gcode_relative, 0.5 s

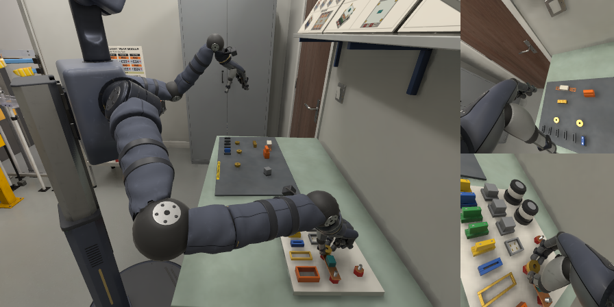R 408 -604 56, 0 0 -100, 100 -4 0, 19, tips 15 29 124, 24 63 125, 6 63 125, -10 40 64, -21 40 57. L 615 70 340, 0 0 -100, -100 0 0, 96, tips 15 12 123, 21 -106 124, 4 -106 125, -13 -107 122, -28 -104 102. Base. Camera -74 -816 572, 53 72 -45, 81 -59 0

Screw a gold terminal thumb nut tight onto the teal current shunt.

T1 G91 G1 X-0.1 Y-0.3 Z-0.8 A-0.3 B0.3 C-12.7 S2.9
T1 M100 (thumb) 0.1 -0.4 0.4
T1 M100 (index) -0.2 -1.2 -0.4
T1 M100 (middle) 0.0 -1.4 0.5
T1 M100 (ring) 0.1 -0.1 -4.8
T1 M100 (little) -0.5 0.6 -3.0
